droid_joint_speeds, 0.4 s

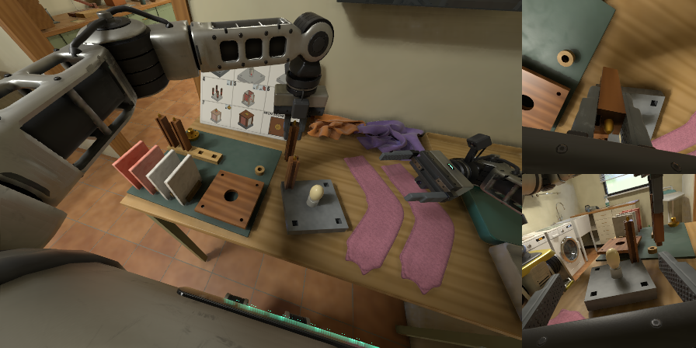R joints 58 50 -77 55 -15 101 -111, 437 -236 142, -28 96 -1, 96 28 0, 110. L joints 93 13 -91 76 93 -91 73, 493 26 167, 0 0 -100, 18 -98 0, 23. Torso joints 463. Base. Head 14 52. Camera 113 18 469, 60 15 -79, 24 -97 0

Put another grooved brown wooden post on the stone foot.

[0.00, 0.00, 0.00, 0.00, 0.00, 0.00, 0.00, 0.00, -0.03, -0.44, 0.04, -0.28, -0.02, -0.02, 0.30, 1.00, 0.000, 0.000, 0.000, 0.000, 0.00, 0.00]
